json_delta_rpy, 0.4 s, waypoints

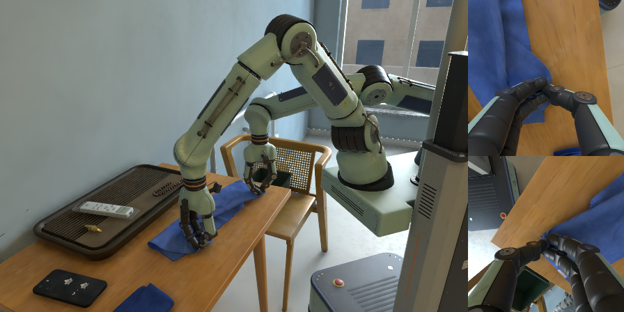R 226 475 775, 0 0 -100, 16 99 0, 0, tips 0 -8 177, 15 11 177, -15 7 178. L 4 744 775, 0 0 -100, -87 -49 0, 0, tips 0 4 175, 15 -6 177, -15 -6 176. Camera -782 873 1384, 87 -26 -41, -30 -95 -4

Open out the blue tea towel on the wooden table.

{"right": {"position": {"x": 0.0, "y": -0.1, "z": -0.6}, "rotation": {"roll": -0.1, "pitch": 0.0, "yaw": 0.0}, "thumb": {"thumb_x": 0.0, "thumb_y": 20.6, "thumb_z": -11.3}, "index": {"index_x": 0.0, "index_y": -14.7, "index_z": -6.1}, "middle": {"middle_x": 0.0, "middle_y": -15.7, "middle_z": -7.2}}, "left": {"position": {"x": 0.1, "y": 0.1, "z": -0.4}, "grip": 0.21, "thumb": {"thumb_x": 0.0, "thumb_y": 24.1, "thumb_z": 2.8}, "index": {"index_x": 0.0, "index_y": -20.7, "index_z": 1.1}, "middle": {"middle_x": 0.0, "middle_y": -22.3, "middle_z": 2.3}}}
